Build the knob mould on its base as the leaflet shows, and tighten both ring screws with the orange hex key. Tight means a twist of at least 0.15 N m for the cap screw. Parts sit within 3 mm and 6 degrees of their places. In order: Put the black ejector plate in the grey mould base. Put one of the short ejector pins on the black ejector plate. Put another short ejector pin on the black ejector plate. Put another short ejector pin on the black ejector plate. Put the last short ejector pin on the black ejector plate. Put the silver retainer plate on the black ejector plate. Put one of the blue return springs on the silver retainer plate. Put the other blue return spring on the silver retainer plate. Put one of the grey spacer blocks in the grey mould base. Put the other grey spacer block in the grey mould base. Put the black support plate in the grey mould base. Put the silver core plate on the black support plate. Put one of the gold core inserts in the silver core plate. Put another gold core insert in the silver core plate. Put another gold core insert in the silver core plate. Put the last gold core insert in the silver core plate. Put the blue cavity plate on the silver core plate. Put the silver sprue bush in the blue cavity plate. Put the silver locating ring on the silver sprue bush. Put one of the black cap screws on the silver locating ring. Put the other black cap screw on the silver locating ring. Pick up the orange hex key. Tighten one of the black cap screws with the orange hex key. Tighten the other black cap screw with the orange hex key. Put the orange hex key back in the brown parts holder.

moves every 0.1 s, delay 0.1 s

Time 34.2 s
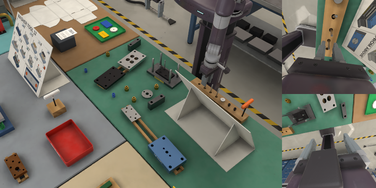C547 R520706593500600500438500578094e543593628 L588762512500600500423500437026e593636523

hold
L501499501500500500474
hold
hold
hold
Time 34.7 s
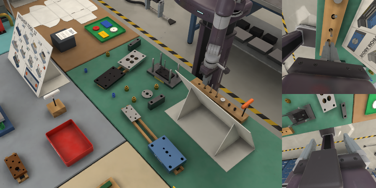C547 R520706593500600500438500578094e543593628 L588762512500600500423500437005e593636523

hold
hold
L500488502
L501474502
L501461501
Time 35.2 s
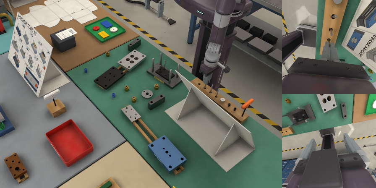C547 R520706593500600500438500578094e543593627 L588759512500600500423500437005e593635524

L499454502500499500500
L488459510
L475468518501499500500
L464479523501499500500
L458488526501498500500
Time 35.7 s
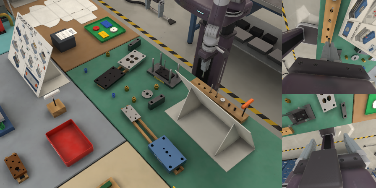C547 R520706593500600500438500578094e543593627 L579739518500600499424500435005e592616538

L455492527501498500500
L454492527501498501500
L453492526501498501500
L453493525501498501500
L452493526500498501500
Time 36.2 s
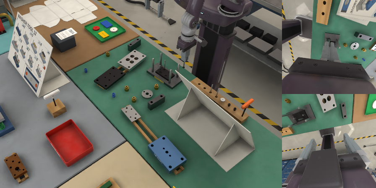C547 R520706593500600500438500578094e543593627 L556735530501600499426500433005e581615548

L452494527500497501500
L456504525
L463518521501498501500
L474533516
L485542511
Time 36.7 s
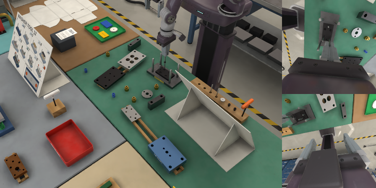C547 R520706593500600500438500578094e543593628 L532741542501600499429501430005e564624556

L494540506
L499532502
L501521500
L501512500500500501500
L501506500
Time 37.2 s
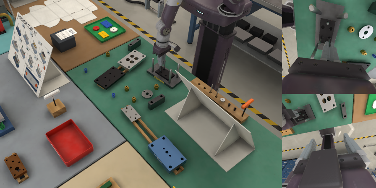C547 R520706593500600500438500578094e543593628 L530756543500600500429500429005e558635555

L501503500
hold
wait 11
L501500500
hold
L500500500
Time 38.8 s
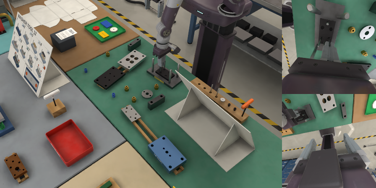C547 R520706593500600500438500578094e543593628 L530758543500600500429500429005e557637554

L500501501
L500502501
L500502501
L501502501
L501502501
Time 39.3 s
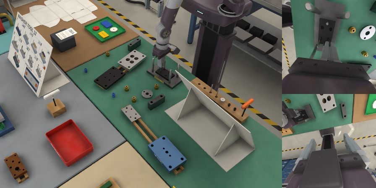C547 R520706593500600500438500578094e543593628 L530759543500600500429500429005e557638554

hold
L501499501
hold
hold
hold
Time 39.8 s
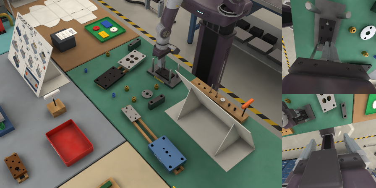C547 R520706593500600500438500578094e543593628 L530759543500600500429500429005e557638554

hold
hold
L501499501500500500517
hold
hold
hold
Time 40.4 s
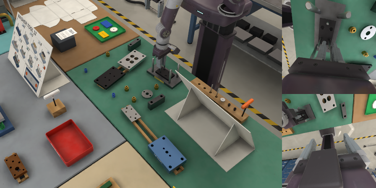C547 R520706593500600500438500578094e543593628 L530759543500600500429500429022e557638554

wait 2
L502488500
L505475498
L514466492
L525466485500501500504
L538479479
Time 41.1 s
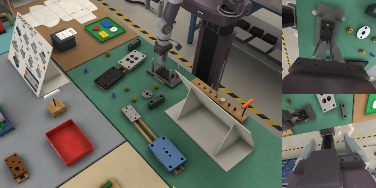C547 R519706593500600500438500578094e543593628 L532750542500600500429500429022e561630554

L547494475500502499500
L550501473500502499500
L549502473500502499500
L549501473500502499500
L548500473499502500500
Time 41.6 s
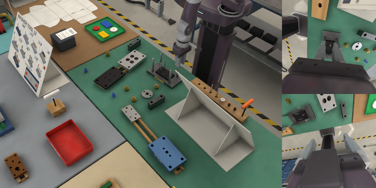C547 R520706593500600500438500578094e543593627 L556745529500600500427500432026e575623544

L546501472499502500500
L545502471500502499500
L545502471499502499500
L544503472499502499500
L539504476
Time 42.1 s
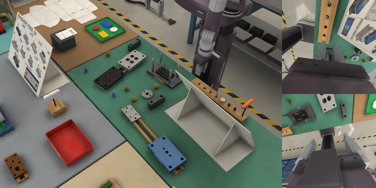C547 R520706593500600500438500578094e543593628 L581746513499600501424499435026e592622531

L532505481499501499500
L521507489
L511508495499501499500
L504506499
L501504500
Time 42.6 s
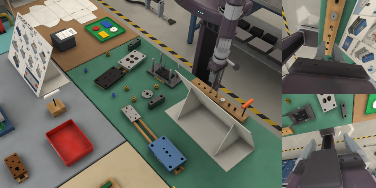C547 R520706593500600500438500578094e543593627 L595750505499600500423500437026e601626524

hold
hold
hold
hold
hold
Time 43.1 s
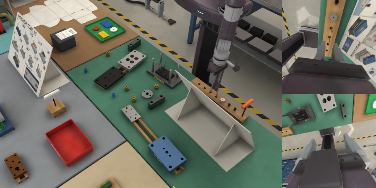C547 R520706593500600500438500578094e543593627 L595751505500600500422500437026e601627524

L500498502
hold
L500499502
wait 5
L500506501
L500514500
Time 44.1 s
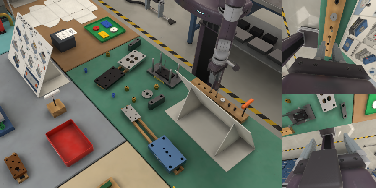C547 R520706593500600500438500578094e543593627 L595751505500600500423500437026e601627524

L501518500
L501518500
L501514502
L500509503
L500505502
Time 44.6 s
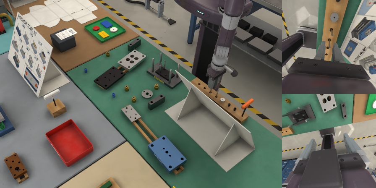C547 R520706593500600500438500578094e543593627 L595760504500600500422500437026e600635520

L500502501
hold
hold
L500499501500500500474
hold
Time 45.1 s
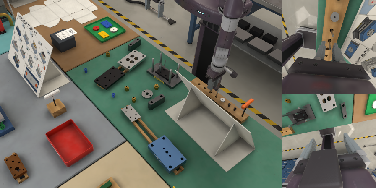C547 R520706593500600500438500578094e543593627 L595762505500600500423500437024e600636519

hold
hold
hold
hold
L501487502
L499475503
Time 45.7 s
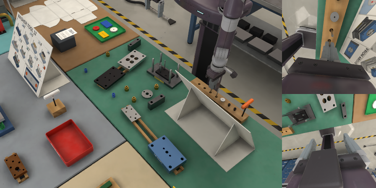C547 R520706593500600500438500578094e543593628 L595762504500600500423500437005e600636519

L491467507
L482466513500501500500
L472469522501503500500
L464473529501504500500
L460474531501503500500
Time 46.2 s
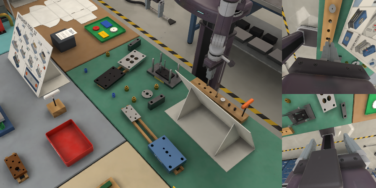C547 R520706593500600500438500578094e543593627 L586745511500600500421500439005e594620532

L460475531501503500500
L461477530501504501500
L461478530501504501500
L460478530501504501500
L460478529501503501500
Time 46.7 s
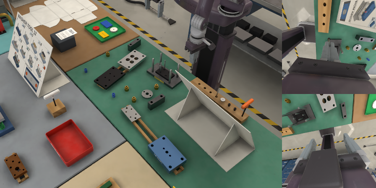C547 R520706593500600500438500578094e543593627 L566734525501600499418500443005e586612546

L460482531501503501500
L460489531501504501500
L466510525501503501500
L476532517501502501500
L488546508
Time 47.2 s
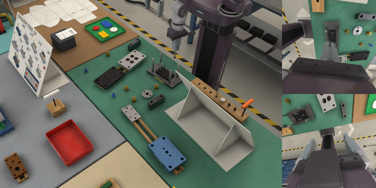C547 R520706593500600500438500578094e543593627 L544731541501600500414501449005e573615556

L497549502
L501544502
L502535503
L502524502
L501515501
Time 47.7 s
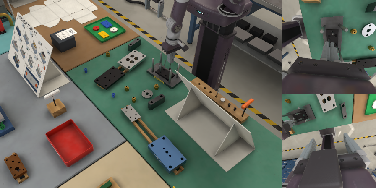C547 R520706593500600500438500578094e543593628 L543753542500600500414501449005e563631552

L501507500
L501503500
L500501500
hold
hold
